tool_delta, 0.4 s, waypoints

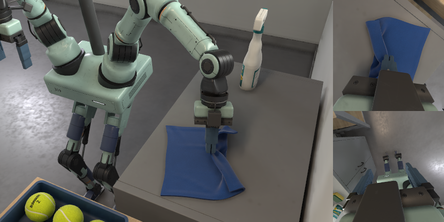R -450 486 847, 0 100 0, -91 0 42, 94. L 117 622 622, -2 95 -31, -100 0 5, 2. Camera 1581, 0 63 78, 100 0 0

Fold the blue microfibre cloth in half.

R500500500 L496587502500500500498
